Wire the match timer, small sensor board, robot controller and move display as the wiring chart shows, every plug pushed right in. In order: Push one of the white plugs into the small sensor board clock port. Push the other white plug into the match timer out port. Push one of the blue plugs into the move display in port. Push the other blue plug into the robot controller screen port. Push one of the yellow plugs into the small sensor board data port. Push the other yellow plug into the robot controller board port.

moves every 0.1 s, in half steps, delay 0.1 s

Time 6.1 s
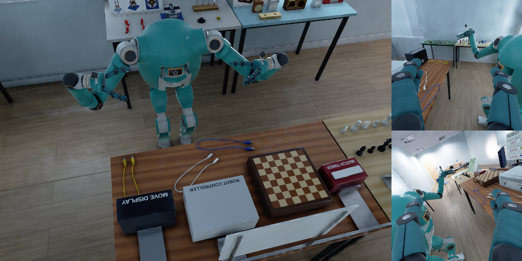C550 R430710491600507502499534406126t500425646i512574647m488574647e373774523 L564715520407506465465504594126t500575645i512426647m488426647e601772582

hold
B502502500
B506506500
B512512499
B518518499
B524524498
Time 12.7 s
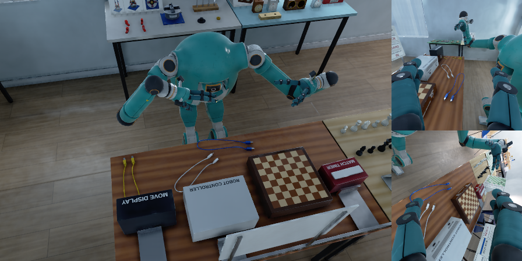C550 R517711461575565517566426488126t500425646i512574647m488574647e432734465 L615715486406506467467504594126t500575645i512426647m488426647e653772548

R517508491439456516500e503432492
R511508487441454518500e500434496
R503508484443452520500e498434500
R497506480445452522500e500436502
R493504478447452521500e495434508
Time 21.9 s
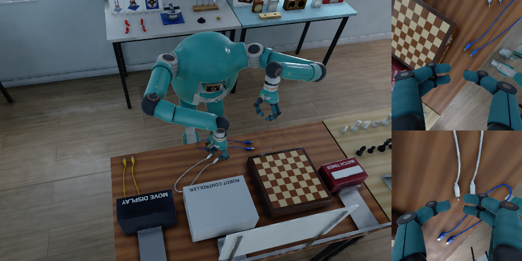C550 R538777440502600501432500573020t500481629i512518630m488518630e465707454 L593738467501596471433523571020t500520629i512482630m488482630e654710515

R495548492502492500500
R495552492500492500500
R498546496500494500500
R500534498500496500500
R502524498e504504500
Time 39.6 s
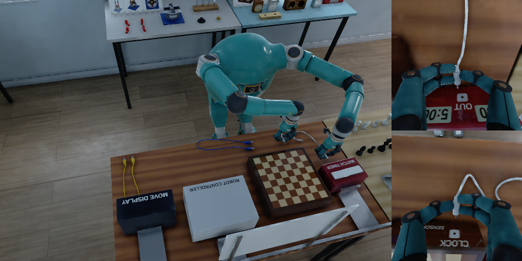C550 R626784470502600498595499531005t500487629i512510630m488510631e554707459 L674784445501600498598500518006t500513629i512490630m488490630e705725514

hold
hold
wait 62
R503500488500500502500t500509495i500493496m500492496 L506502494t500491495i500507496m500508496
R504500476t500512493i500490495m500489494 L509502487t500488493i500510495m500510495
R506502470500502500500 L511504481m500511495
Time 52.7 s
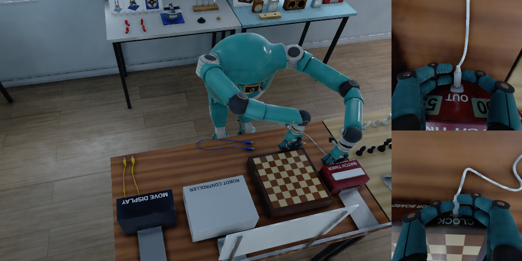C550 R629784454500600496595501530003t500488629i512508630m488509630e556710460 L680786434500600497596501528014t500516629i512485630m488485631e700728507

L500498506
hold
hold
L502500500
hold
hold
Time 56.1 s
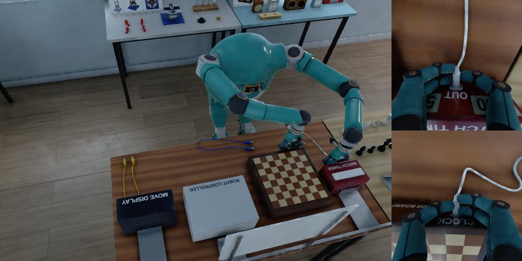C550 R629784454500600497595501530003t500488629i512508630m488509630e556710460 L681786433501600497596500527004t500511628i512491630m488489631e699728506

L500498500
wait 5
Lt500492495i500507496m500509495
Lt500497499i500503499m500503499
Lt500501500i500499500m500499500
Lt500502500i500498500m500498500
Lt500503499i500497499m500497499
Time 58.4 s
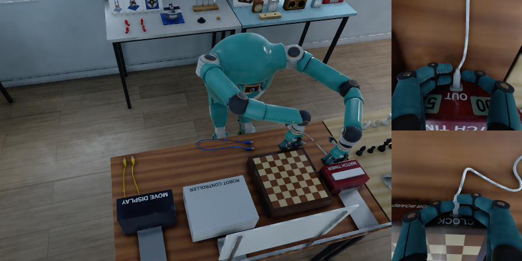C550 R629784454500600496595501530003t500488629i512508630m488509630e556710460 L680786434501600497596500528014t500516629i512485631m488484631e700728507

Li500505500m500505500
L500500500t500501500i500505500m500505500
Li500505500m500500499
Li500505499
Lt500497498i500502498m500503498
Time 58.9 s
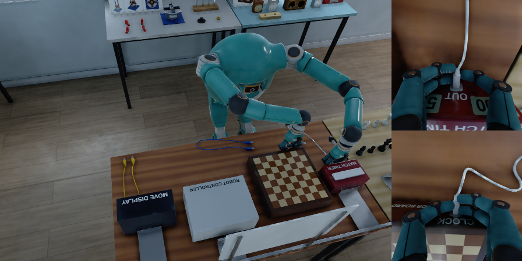C550 R629784454500600496595501530003t500488629i512508630m488509630e556710460 L680786434501600497596500527007t500515630i512491631m488489631e700728507

Lt500492496i500504497m500507497
Lt500488493i500507495m500511495
Lt500487492i500509494m500511494
Li500509495
Lm500511495
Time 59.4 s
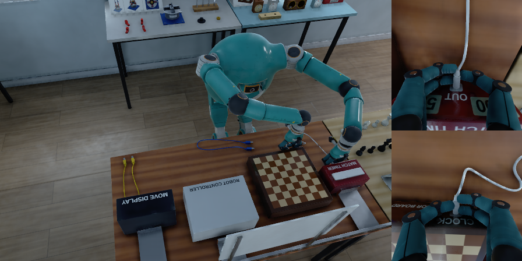C550 R629784454500600496595501530003t500488629i512508630m488509630e556710460 L680786434501600497596500527003t500512628i512493629m488490630e700728507

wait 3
L502500494
L503500492
L503500488
L503498486
L503498484
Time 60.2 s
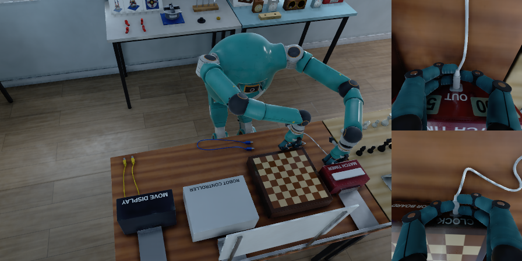C550 R629784454500600496595501530004t500488629i512508630m488509630e556710460 L681786434501600497596500527002t500512628i512494629m488490630e699729507

L505498482
hold
L501496490t500491496i500506498m500509496
L500496496
L498496502t500491495m500509496
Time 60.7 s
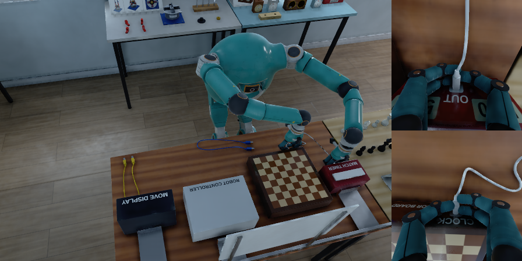C550 R629784454500600496595501530004t500488629i512508630m488509630e556710460 L681786432501600497596500526000t500508627i512499627m488494629e699729506

L498496506t500491495i500506498m500509496
L499498508t500491495i500506497
Lt500493496i500505497m500506497
Lt500496498i500502499m500503499
Lt500498499i500501500m500502500
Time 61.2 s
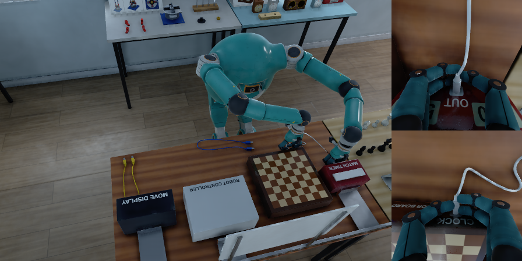C550 R629784454500600497595501530003t500488629i512508630m488509630e556710460 L680786434501600497596500527000t500505627i512499628m488498629e700729507

hold
Lm500502499
Li500501500
Li500501499
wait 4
L500498500
Li500502499
hold
hold
L500502500
L500504500
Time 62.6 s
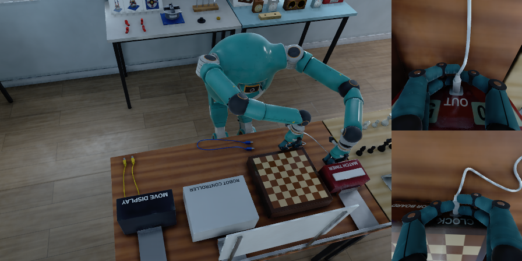C550 R629784454500600497595501530003t500488629i512508630m488509630e556710460 L680786434501600497596500528000t500505628i512498629m488498630e700729507

L500508500
L498508500
L498508500
L500508498
L500508498
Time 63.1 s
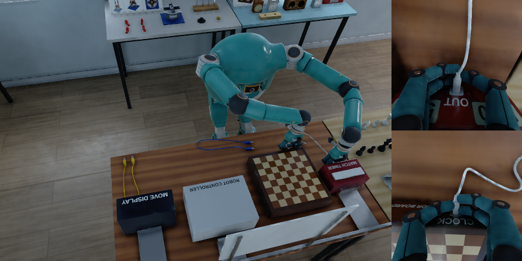C550 R629784454500600496595501530003t500488629i512508630m488509630e556710460 L680788434501600497596500528000t500505628i512498629m488498630e700730507

L500506500
L500504500t500496498
Lt500495497i500503498m500503497
Li500504498m500504497
Lt500494496m500505497
Lt500493496i500505497
Lt500493495i500506497m500506497
Lt500497497i500503498m500503498
Lt500500499i500501500m500501500
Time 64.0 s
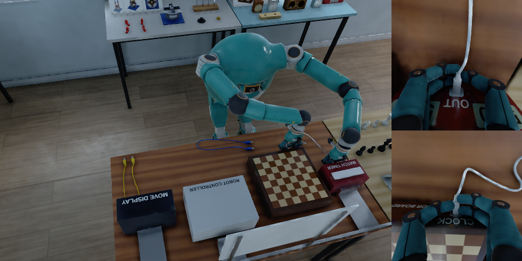C550 R629784454500600496595501530004t500488629i512508630m488509630e556710460 L680789434501600497596500528000t500505628i512498629m488498630e700730507

Lt500502501i500498501m500498501
hold
Lm500499500
hold
L500500500t500504500i500496500m500496500
L498500502t500511502i500488501m500489501
Lt500514501i500486500m500486500
L500502504t500511501i500487500m500487500
Li500492500
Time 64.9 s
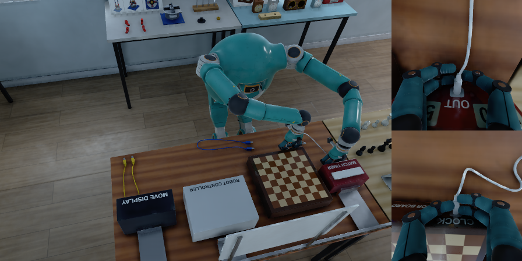C550 R629784454500600496595501530004t500488629i512508630m488509630e556710460 L680789435501600497596500527009t500515630i512488630m488488630e700730508

hold
hold
L500500500
L500496500
L500492500e502488500
L500486498
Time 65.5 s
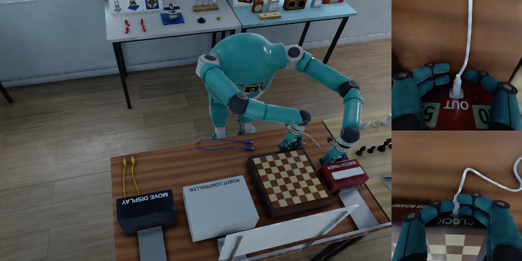C550 R629784454500600496595501530003t500488629i512508630m488509630e556710460 L680788435501600497596500528023t500521630i512480630m488480630e701729508

L500484498
L500484498
L500488500
hold
L500498500
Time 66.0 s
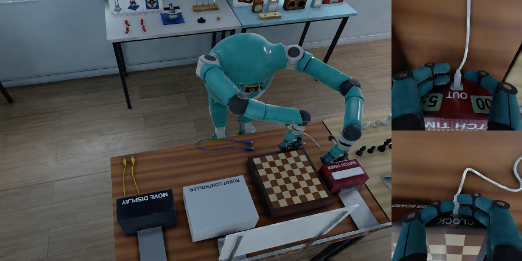C550 R629784454500600496595501530004t500488629i512508630m488509630e556710460 L680785435501600497596500528023t500521630i512480630m488480630e701727508

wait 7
L500502498
hold
hold
L502502500
hold
Rt500513492m500489494 Lt500501499i500499500m500499500
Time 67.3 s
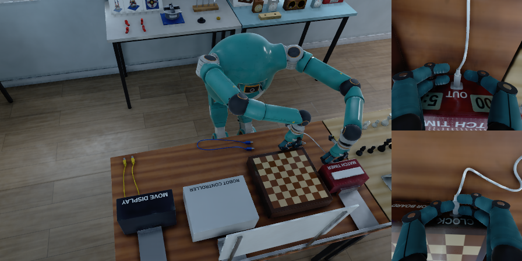C550 R629784454500600496595501530003t500488629i512508630m488509630e556710460 L680785435501600497596500528023t500521630i512480630m488480630e701727508

Rt500508495i500495497m500494496
Rt500498499i500505499m500504499
Rt500491500i500512500m500511500 Lt500501500
Rt500489501i500513501m500512501
Rm500510501
Rt500496501i500504501m500507501
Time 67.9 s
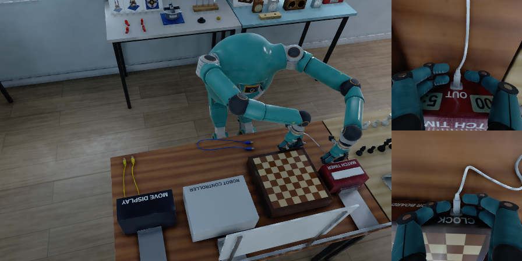C550 R629784453500600496595501530022t500479629i512519630m488518630e556710459 L680785435501600497596500528025t500522629i512480630m488479630e701727508

Ri500501500m500505500
Rt500501500
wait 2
Rm500499500
hold
Rm500498500
Rm500498500
R498494500500498500500m500498500 L496494504500498500500
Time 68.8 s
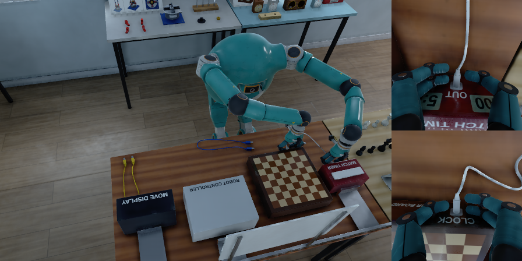C550 R629784453500600496595501530027t500478630i512521631m488523631e556710459 L680785435501600497596500528025t500522629i512480630m488479630e701727508

R494484502500494500500m500498500 L493486512498494500500
R484466505498484498500 L486468527496486500500
R473452510494474496500 L476454540492476501500
R455438511490464493500 L463440548488466503500
R441432512487456491500e419444491 L451434553484458505500
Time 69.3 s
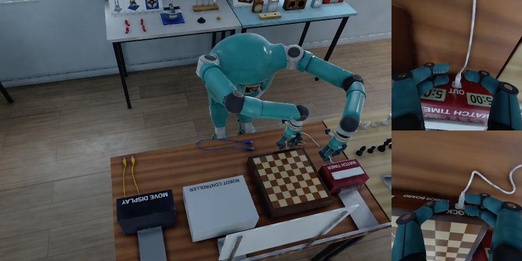C550 R625776455503600493590500543025t500478630i512521631m488521631e551706458 L676777442502600492592501540025t500522629i512480630m488479630e704724513

R433428510486450493500 L445430556482452505500
R429430511484448495500 L441428554482448507500e514462527
R424430509484448497500 L439428550483446509500
R422432509484446499500 L439432548485446513500
R422436509486446505500 L437436548491446515500
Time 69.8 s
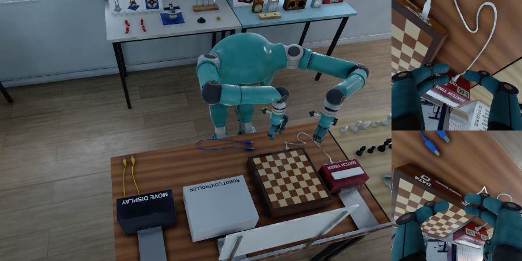C550 R604755458516597481556507582025t500478630i512521631m488521631e521690459 L659756457503597475560518578025t500522629i512480630m488479630e710714522

R424436509487448509500 L439434544493444516500
R430444506489450511500 L442440540497446518500
R436450506489452511500 L446448536499450518500
R448460505491460509500 L456456527497456516500
R460470503492466506500 L467466520497462514500
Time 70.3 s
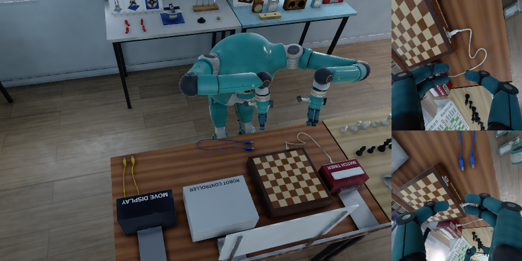C550 R587741460518596477518520596025t500478630i512521631m488521631e505686463 L645742466501596472519527594025t500522629i512480630m488479630e707709518

R476480502494476504500 L479480513499472510500e494484494
R488490501496486504500 L489488509498484506500e496488498
R494496500498494502500 Le500494502
L498498500500498502500
hold
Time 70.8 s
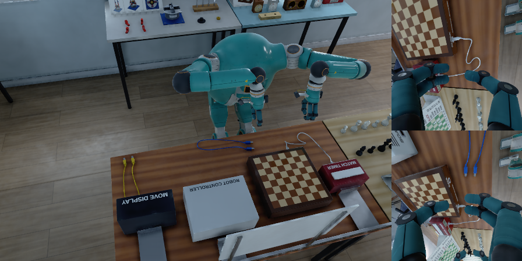C550 R582738461518595476502524597025t500478630i512521631m488521631e498686466 L641738469500596470500530596025t500522629i512480630m488479630e705705516

hold
Rt500499500
Rt500494506i500506506m500506506
Rt500480514i500522515m500522515
Rt500459517i500541517m500541517
Rt500455510i500545510m500545510
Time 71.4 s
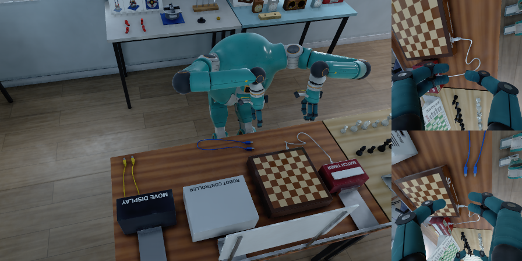C550 R582738461518595476502524597065t500459644i512542645m488541645e498686466 L641738469500596471500529596025t500522629i512480630m488479630e705705516

hold
Rt500484498i500515498m500515498
Rt500494498
Rm500502499
Lt500500501i500499501m500499501
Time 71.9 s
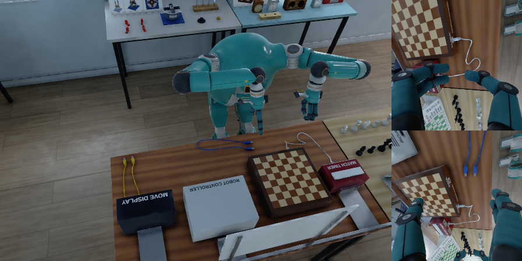C550 R582738461518595476502524597126t500426646i512573647m488573647e498686466 L641738469500596471500529596025t500522629i512480630m488479630e705705516

Lt500506506i500493506m500494506
Lt500521515i500477515m500477515
Lt500536517i500459516m500459516
Lt500542510i500455509m500455509
Lt500530503
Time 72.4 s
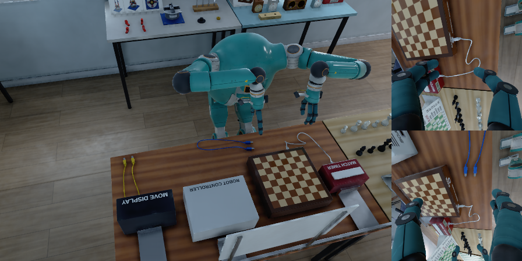C550 R582738461518595476502524597126t500425645i512574647m488574647e498686466 L641738469500596471500529596081t500549646i512450647m488450647e705705516

Lt500519498i500484498m500484498
Lt500509498m500494499
Li500498500
Rt500505500i500496500m500496500
R500502500t500513500i500488500m500488500
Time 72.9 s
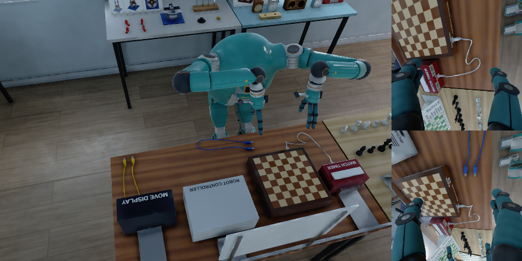C550 R582738461518595476502524597126t500425645i512574647m488574647e498686466 L641738469500596471500529596126t500575645i512426646m488426646e705705516

R500504500502500502500m500488500
R502508498t500510499i500490499m500489499
R502512498504500502500t500507500i500490500m500489500
R500516498506500502500t500506500i500489500m500488500
R500518498506500504500t500505500i500489500m500488500
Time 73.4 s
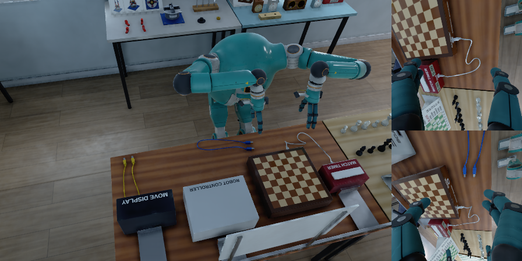C550 R582740460517596479501521598095t500442646i512555647m488554647e498687465 L641738469500596471500529596126t500575645i512426647m488426646e705705516

R502518498506498504500t500506500i500489500m500488500e506502498
R502520500506498504500t500507500i500489500m500488500
R500522500506500502500t500508500i500489500m500488500
R500524498506500502500t500509500i500488500m500488500
R502528498508500503500t500509500i500488500m500488500
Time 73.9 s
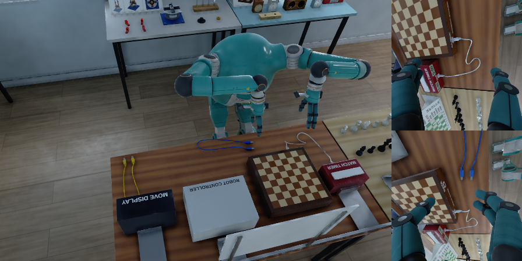C550 R582745460515598484500516599071t500451646i512540647m488538647e500688464 L641738469500596471500529596126t500575645i512426647m488426646e705705516

R502530498508500503500t500509500i500488500m500488500
R502530498508500503500t500509500i500488500m500488500
R500530498508500503500t500512500i500487500m500488500
R500532498506500504500t500512500i500487500m500488500
R500532500506500504500t500512500i500492500m500495500
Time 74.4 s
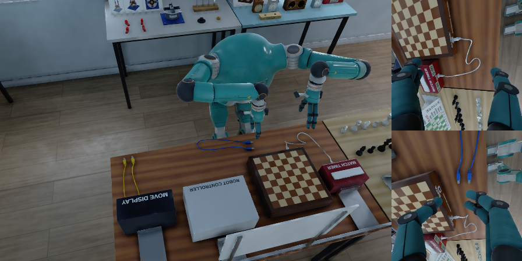C550 R583753460511599492500508600039t500465646i512523647m488521647e502693462 L641738469500596471500529596126t500575645i512426647m488426646e705705516

R502530500506498502500t500512500i500494500m500494500
R502528498506498502500t500512500i500496500
R500526498506500502500t500502499i500497499m500497499
R500522498506500502500t500508497i500492497m500492497e504508496
R502520500504500502500t500503500i500498500m500499500e508502497
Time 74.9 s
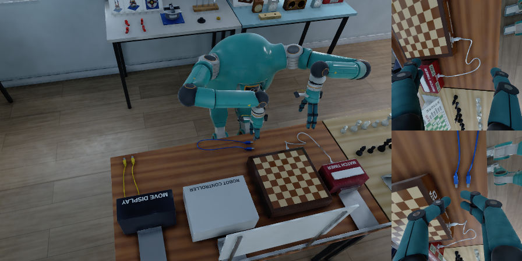C550 R583761459509600498499502600017t500479645i512514647m488514646e503697460 L641738469500596471500529596126t500575645i512426647m488426646e705705516

R502520500504500502500t500509498i500494498m500495498
R500518500504500502500t500514495i500491496m500491496
R500514498t500499500i500501500m500502500
R500516498502500502500t500497502i500506502m500506502
R500516500t500494504
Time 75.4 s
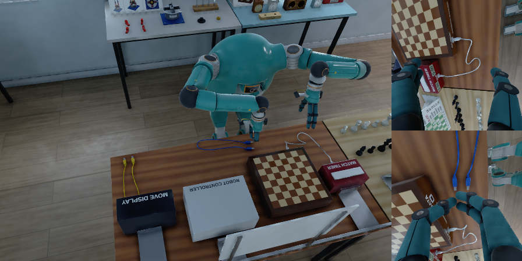C550 R583766459508600501499499600001t500489643i512507644m488508644e504699459 L641738469500596471500529596126t500575645i512426647m488426646e705705516

R500512500502500500500m500504502
R500510500502500500500
R500506500
R500504500
hold
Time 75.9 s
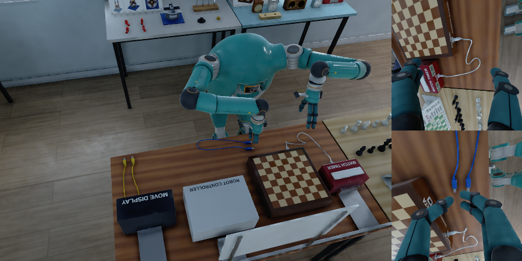C550 R583769459507600503499497600011t500485646i512514646m488514647e505701458 L641738469500596471500529596126t500575645i512426647m488426646e705705516

hold
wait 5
R496514500
R490530503
R484544505502500500500
R484550503
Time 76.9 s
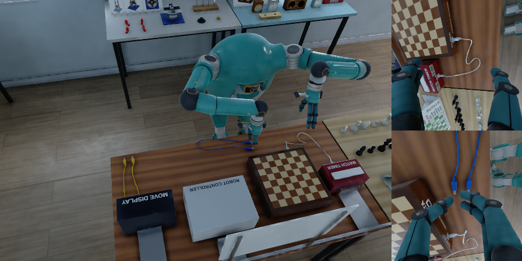C550 R582772459507600503499497600011t500485646i512514646m488514647e504703458 L641738469500596471500529596126t500575645i512426647m488426646e705705516

R486548503
R490540503
R496530502496500500500
R500524500492500501500e506504498
R502516498480500499500e514492499
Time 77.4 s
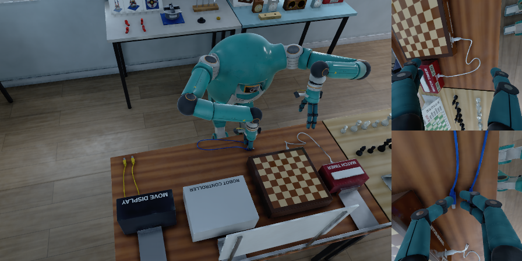C550 R579783460507600502499498600011t500485646i512514646m488514647e502709457 L641738469500596471500529596126t500575645i512426647m488426646e705705516

R500512494468500500500
R499512492464500500500t500498501
R501512490468500500500
R501510488t500498501
R499508486502500500500
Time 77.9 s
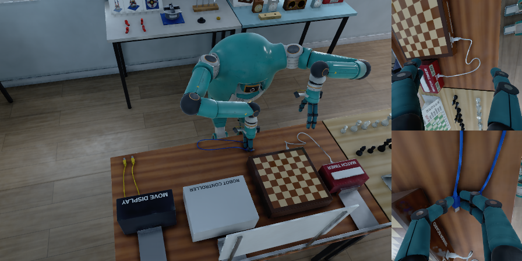C550 R579786457507597476499525597012t500485646i512514646m488514647e506707456 L641738469500596471500529596126t500575645i512426647m488426646e705705516

R499508482520500501500
R499506482532500502500
R499506484532500500500t500501500
R499506488526500498500i500501501
R500506494516500499500
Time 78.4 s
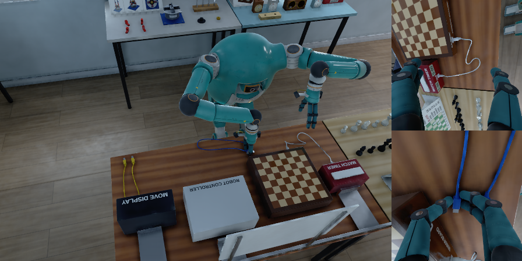C550 R579787454507600496499504600012t500484646i512514646m488514647e503709457 L641738469500596471500529596126t500575645i512426647m488426646e705705516

hold
hold
Rt500501500i500496501
Ri500495500
Ri500495500
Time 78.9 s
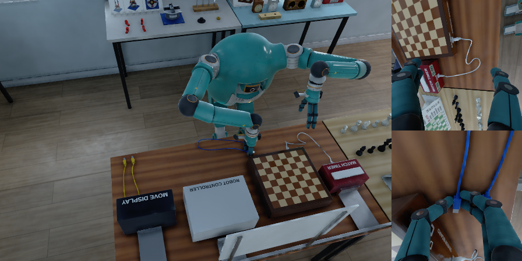C550 R579787454507600500499500600012t500485646i512514647m488514647e503710457 L641738469500596471500529596126t500575645i512426647m488426646e705705516

Ri500494500
Rt500505498i500497499m500496499
Rt500512495i500492497m500491497
Rt500519491i500487494m500486494
Rt500519491i500485494m500485494
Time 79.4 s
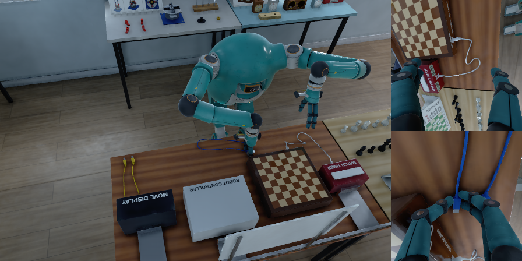C550 R579787454507600501499499600009t500486645i512511647m488513647e503710457 L641738469500596471500529596126t500575645i512426647m488426646e705705516

hold
Rm500485494
hold
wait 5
R498498498498502500500 L498502498t500491500i500508500m500509500
R494488496498506500500 L496504498t500487500i500512500m500512500
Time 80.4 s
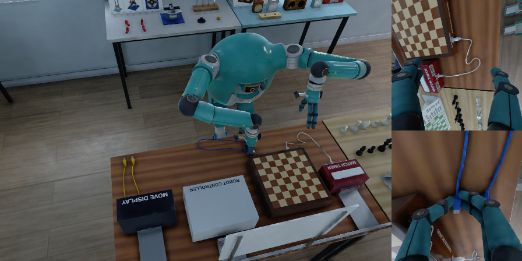C550 R579787454507600501499500600007t500488645i512511646m488513647e503710457 L641738469500596471500529596126t500575645i512426647m488426646e705705516

R487468491496516500500 L488504499502500500500t500488500i500511500m500512500
R481450485494526498500 L482506499t500491500i500510500m500511500
R467440478490540497500e461458523 L478510497502500500500t500494500i500511500m500511500
R454438471488550495500 L476512498502500500500t500494500i500511500m500511500
R448440465486556493500 L470512498t500494500i500510500m500511500e480500475
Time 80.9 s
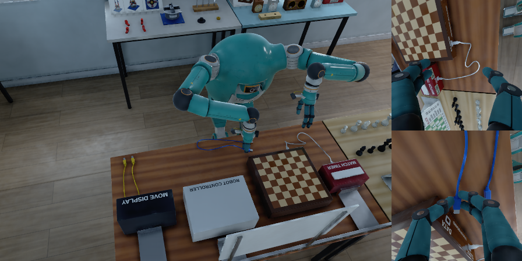C550 R573776450508599493524505597007t500488645i512511646m488513647e498704460 L637740468500596472500528596096t500558646i512445647m488445647e703706512

R443444460485560491500 L464512496500500502500t500494500i500511500m500511500
R439454458487560491500 L462518496t500493500i500511500m500512500
R439460458489558491500 L460522499502500504500t500492500i500511500m500512500
R439458458491558489500 L458518497t500491500i500511500m500512500
R439462458493558488500 L458518497500502502500t500491500i500512500m500512500
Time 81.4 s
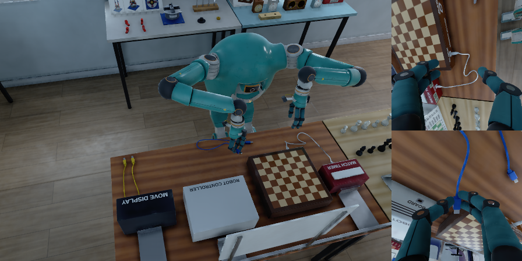C550 R557763439508597477571511569007t500488645i512511646m488513647e482697470 L627744468498596473499527596070t500548646i512460647m488462647e697707505

R445468459495556488500 L458518497500502502500t500491500i500512500m500512500
R452474465497550488500 L460520497502500502500t500491500i500513500m500512500
R460480472497544490500 L460520497504500502500t500488500i500513500m500513500
R469486478495538490500 L458520495t500488500i500513500m500512500
R481490485495526492500 L458520495504500500500t500488500i500506500m500506500
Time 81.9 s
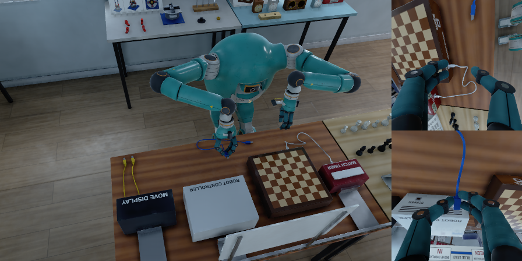C550 R544755430506595470596503529007t500488645i512511646m488513647e473696477 L615749467497597475500525597038t500534646i512478647m488479647e689710497

R490494493498514496500 L458520497506500500500t500487500i500507500m500505500
L458520497506500498500t500487500
R500500500498502500500 L458520497506500498500t500497499i500505499m500505499
L458522495508500495500t500492497i500509497m500509497
R500502500500500500500 L458522495510500495500t500497499i500502499m500502499
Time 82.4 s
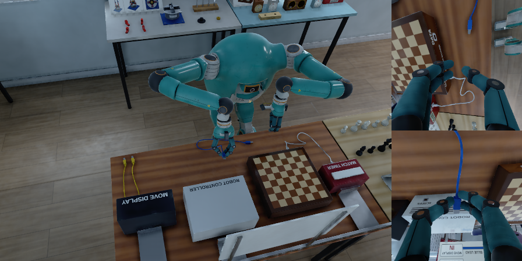C550 R542754428506594467598501519007t500488645i512511646m488513647e471696479 L604755466499598480500520598014t500519645i512487647m488487647e677713490

L458522495510500495500t500490497i500505498m500504498
L460522497510500495500t500487495i500507497m500507497
L464522496508500495500t500502501i500497501m500497501
L466522496508500495500t500505503i500494502m500494502e461502486
L470520496506500498500
